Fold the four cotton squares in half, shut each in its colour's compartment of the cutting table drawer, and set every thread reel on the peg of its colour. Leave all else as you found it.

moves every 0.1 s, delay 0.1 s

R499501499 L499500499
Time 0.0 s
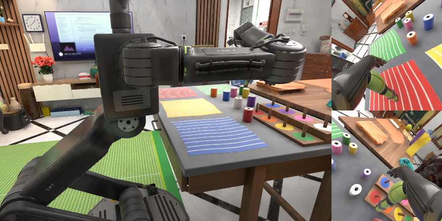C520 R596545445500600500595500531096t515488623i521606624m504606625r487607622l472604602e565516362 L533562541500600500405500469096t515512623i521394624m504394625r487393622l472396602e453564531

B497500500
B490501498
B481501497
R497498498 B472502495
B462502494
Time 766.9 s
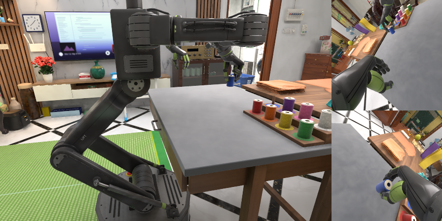C520 R585547485500600500592500538029t515525624i524570625m506568625r490542556l478541551e563495398 L525541560508600496415509551030t515475624i521431626m504431625r488431622l472428609e428494585

R520493469500505500500
R520498468500505500500
R520498467500506499500
R520501466500506499500e494496477
R521501466500505499500 Le500500500
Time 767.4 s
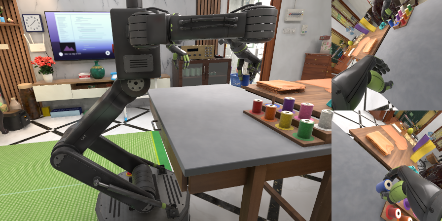C520 R597544468501600500596499528029t515525624i524570625m506568625r490542556l478541551e560494384 L525541560508600496415509551030t515475624i521431626m504431625r488431622l472428609e428494585

R521501466500505499500
R519501466500505500500
R520501467500505500500
R521503468500504500500e492498483
R519503472500503499500e493497485
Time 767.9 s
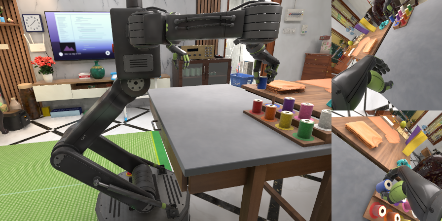C520 R608545450502600500598498520029t515525624i524570625m506568625r490542556l478541551e556494372 L525541560508600496415509551030t515475624i521431626m504431625r488431622l472428609e428495585

R516502477
R511505483
R508508487
R503510492
R500508497
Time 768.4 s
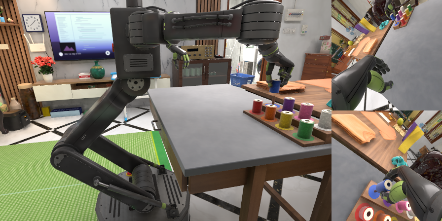C520 R614547441502600500598498518029t515525624i524570625m506568625r490542556l478541551e553495368 L526540560508600496415509551030t515475624i521431626m504431625r488431622l472428609e428495585

hold
Rt499507499i499496500m501496499r500501499
hold
hold
hold
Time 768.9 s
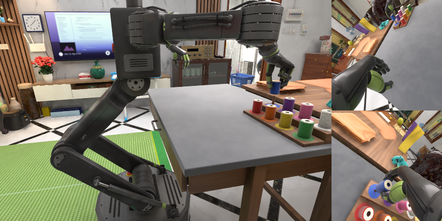C520 R614547441503600500598498518029t515525624i523569625m507568625r490543556l478541551e553496368 L525540560508600496415509551030t515475624i521431626m504431625r488431622l472428609e428495585

hold
R500504499
R500505499
R499505499
hold
hold
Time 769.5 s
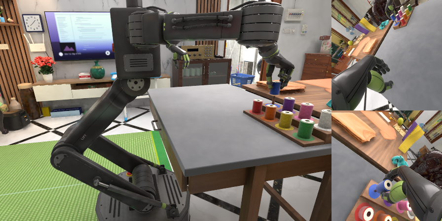C520 R614548441503600500598497518029t514525624i523569626m507568625r490543556l478541551e553496368 L525540560508600496415509551030t515475624i521431626m504431625r488431622l472428609e428495585

hold
R500504498
R501505496502501501500t501508498
R501506496
R500507498501500500500
R499508499
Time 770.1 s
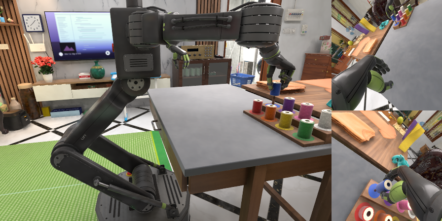C520 R614549440502600502598498518029t515525624i523570626m507568625r490543556l478541551e553497367 L525540560508600496415509551030t515475624i521431626m504431625r488431622l472428609e428495585

R499508499
R500509499
R500509499
R499509500
R499509499
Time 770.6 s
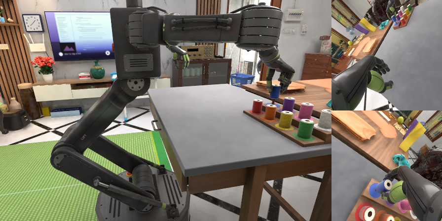C520 R614552440502600502598498518029t515525624i523570626m507568625r490543556l478541551e553498367 L525540560508600496415509551030t515475624i521431626m504431625r488431622l472428609e428495585

R499509499
R499509498
R499508499
R499508499
R500509499
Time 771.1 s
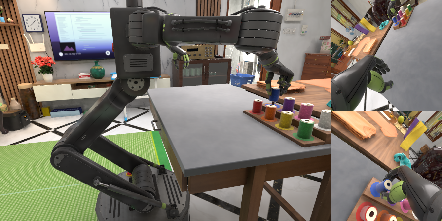C520 R614555440502600502598498518029t515525624i523570626m507568626r490543556l478541551e552500367 L525540560508600496415509551030t515475624i521431626m504431625r488431622l472428609e428495585

R500509499
R500509499
R500509499
R500508499
R499508499
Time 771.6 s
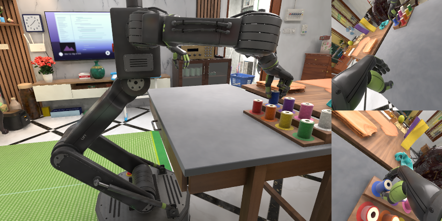C520 R614558440502600502598498518029t515525624i523570626m507568626r490543556l478541551e552501367 L525540560508600496415509551030t515475624i521431626m504431625r488431622l472428609e428495585

R499508499
R499508499
R499507499
R499507500
R500506500
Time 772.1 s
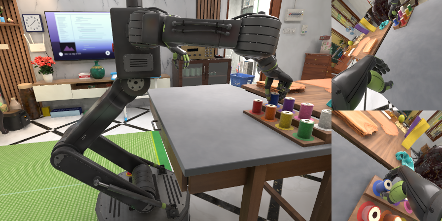C520 R614560440502600502598498518029t515525624i523570626m507568625r490543556l478541551e552503367 L525540560508600496415509551030t515475624i521431626m504431625r488431622l472428609e428495585

R500501499 L500501499
L500501499
hold
hold
hold
Rt502507499i500496499m499496498
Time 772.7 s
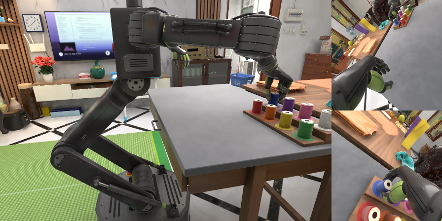C520 R614560440502600502598498518029t515525624i523570626m507568626r490543556l478541551e552502367 L525540560508600496415509551030t515475624i521431626m504431625r488431622l472428609e428495585

Rt501507499
Rt500503500i500498500m500498500
Rt499500500i500501500m501501501
R500504499t499498500i500503500m501503501
Rt500496500i500505500m500505500
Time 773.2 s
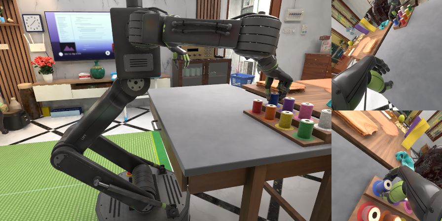C520 R614560440502600502598498518032t515523625i524571626m507569626r490543556l478541551e552502367 L525540560508600496415509551030t515475624i521431626m504431625r488431622l472428609e428495585

Rt500495500i500505500m500507499r500499504l500500503
Ri500503500l500499503
Rt500498500m500503500r500498507l501498506
Rt500498500i500501500l500499504
Rt500498500i500502500m499502500r500500504l500500503
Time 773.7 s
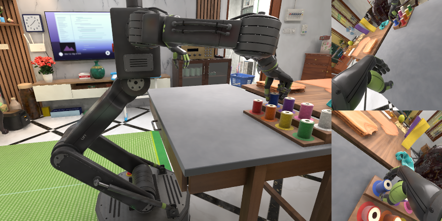C520 R614560440502600502598498518042t515519625i524575626m507576626r490541562l479540556e552502367 L525540560508600496415509551030t515475624i521431626m504431625r488431622l472428609e428495585

Rt500498500r500500502l500500503
Rr500500502l500500502
Rt500499500
Rr500500502l501500501
Rr500499501l501499501
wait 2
R500498499
R500492498t500499500i500501500m500501500
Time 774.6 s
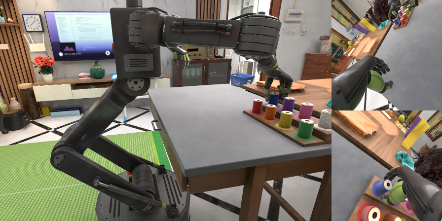C520 R614560440502600502598498518046t515517625i524577626m506577625r490540566l479539560e552502367 L525540560508600496415509551030t515475624i521431626m504431625r488431622l472428609e428495585

R499486499
R498482499t500497500i500503500m500503500 Lt500502500i500499500m500499500r500498500l500499500
R496476497500499500500
R492474494t500495500i500505500m500505500 Lt500505500i500495500m500495500r500495500l500495500
R485479487500497500500t500495500i500504500 Lt500505500i500494500m500495500r500495500l500495500
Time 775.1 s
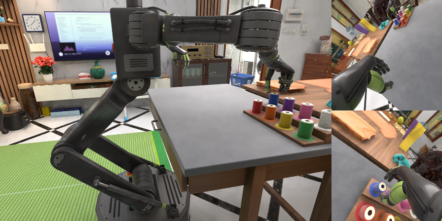C520 R613548439502600502598498518051t515514625i524580626m506580625r490540566l479539560e551497365 L526540560508600496415509551032t515477624i521430626m504430625r488429622l472427609e428495585

R477488481500496500500t500495500i500505500m500505500 Lt500505500m500495500l500495500
R474492478500496501500t500494500i500505500m500505500e482492474 Lt500508500i500493500m500493500r500493500l500493500
R474491478499495501500t500495500i500505500m500505500e479491475 Lt500505500i500496500m500495500r500496500l500496500
R475491479499495501500t500493500i500506500m500506500e478493475 Lt500510500i500491500m500490500r500490500l500491500
R474494479500495501500i500506500m500505500 Lt500504500i500496500m500496500r500496500l500496500
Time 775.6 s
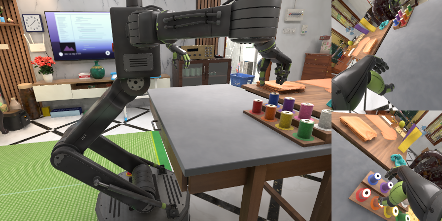C520 R600540429502600501597498526066t515506625i524587626m506588625r490540566l479539560e541493351 L525540560508600496415509551050t515486624i521421626m504421626r487421622l472418610e428494585

R473494478500495500500t500493500i500507500m500507500 Lt500511500i500489500m500490500r500489500l500490498
R472496477499495501500t500494500i500506500m500506500 Lt501504500i500496500m500496500r500496500l500497499
R473496477499496501500t500493500i500506500m500507500 Lt501512500i500488500m500488500r500488500l500490497
R474496478500496501500t500494500i500506500m500506500 Lt500505500i500495500m500495500r500495500l501498499
R475496478500495501500t500494500i500506500m500507500 Lt500512500i500489500m500488500r500488499l500492497
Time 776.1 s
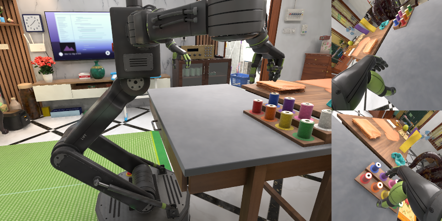C520 R585535417501600500594499534086t515496625i524597626m506597625r490540566l479539560e524492339 L525540560508600496415509551075t515498625i521408626m504408626r487408622l472406608e428494585

R476496478500495501500t500494499i500505499m500506500 Lt500506500i500494500m500494500r500494499
R478497480500496501500i500504499m500505500 Lt500510499i500491499m500490500r500491500l499491496
R482498484500497501500t501496499i500504499m500504500 Lt500506498i500494498m500493499r500493500l500494497
R487500488499497500500 Lt500506498i500495498m500494499r500494500l500495497
R491501492
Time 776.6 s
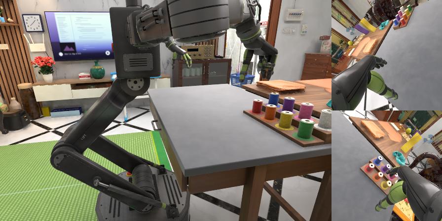C520 R573531406501600500591499542096t515489623i524606624m506605625r490540566l479539560e509493331 L525540560508600496415509551096t515510624i521397625m504396625r487395622l472397603e428494585

R496502496500499501500 Lt500502500
hold
hold
hold
R500504500
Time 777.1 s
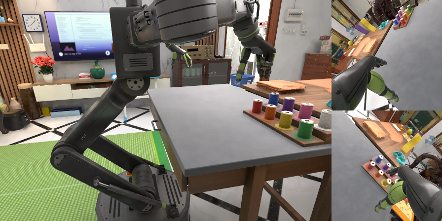C520 R571531405500600500590500543096t515488623i524605625m506606625r490540566l479539560e507493331 L525540560508600496415509551096t515512623i521399626m504394625r487394622l473398603e428494585

hold
L501504500
L501506499
L501506499
hold
hold
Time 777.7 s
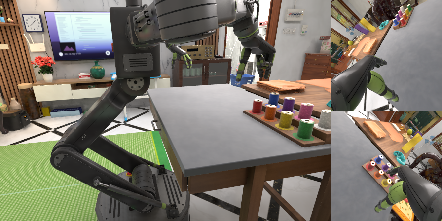C520 R571531405500600500590500543096t515488623i524605625m506606625r490540566l479539560e507493331 L525540559508600496415509551096t515512623i521399626m504394625r487394622l473398603e428494585

hold
hold
hold
hold
hold
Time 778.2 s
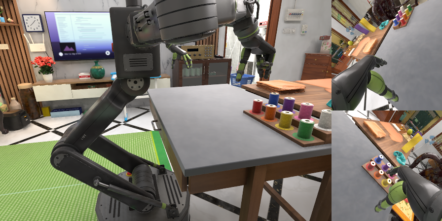C520 R571531405500600500590500543096t515488623i524605625m506606625r490540566l479539560e507493331 L525540559508600496415509551096t515512623i521399626m504394625r487394622l473398603e428494585

hold
hold
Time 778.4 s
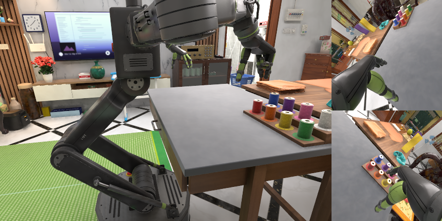C520 R571531405500600500590500543096t515488623i524605625m506606625r490540566l479539560e507493331 L525540559508600496415509551096t515512623i521399626m504394625r487394622l473398603e428494585

hold
hold
hold
hold
L501504500
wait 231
done
